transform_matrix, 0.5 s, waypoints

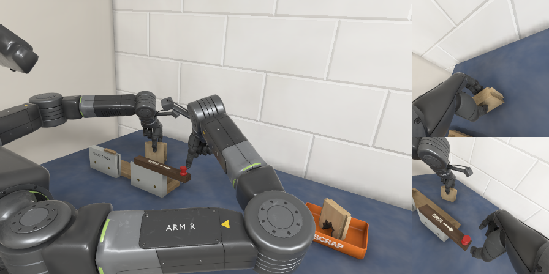R 510 -179 158, 1 27 -96, 97 24 8, 30, tips 15 16 125, 15 78 126, 6 43 74, -10 40 66, -21 39 60. L 670 97 67, 0 0 -100, -87 -49 0, 19, tips 15 -28 124, 24 -62 126, 6 -61 125, -10 -42 56, -22 -42 51. Base. Camera -100 -565 498, 81 46 -35, 52 -85 7
right matrix: -0.248 0.969 0.010 0.510 0.933 0.237 0.271 -0.179 0.260 0.076 -0.963 0.158; gripper: 0.030; thumb: 0.015 0.016 0.125; index: 0.015 0.078 0.126; middle: 0.006 0.043 0.074; ring: -0.010 0.040 0.066; little: -0.021 0.039 0.060
left matrix: 0.488 -0.873 -0.003 0.670 -0.873 -0.488 0.000 0.097 -0.001 0.003 -1.000 0.067; gripper: 0.019; thumb: 0.015 -0.028 0.124; index: 0.024 -0.062 0.126; middle: 0.006 -0.061 0.125; ring: -0.010 -0.042 0.056; little: -0.022 -0.042 0.051
base: 0.000 0.000 0.000

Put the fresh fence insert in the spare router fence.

right matrix: -0.304 0.953 -0.005 0.502 0.911 0.292 0.292 -0.155 0.280 0.084 -0.956 0.160; gripper: 0.029; index: 0.015 0.077 0.126; middle: 0.006 0.043 0.075
left matrix: 0.488 -0.873 -0.002 0.670 -0.873 -0.488 0.000 0.097 -0.001 0.002 -1.000 0.067; gripper: 0.004; thumb: 0.017 -0.044 0.119; index: 0.022 -0.052 0.123; middle: 0.006 -0.052 0.121; ring: -0.010 -0.041 0.057; little: -0.021 -0.042 0.051
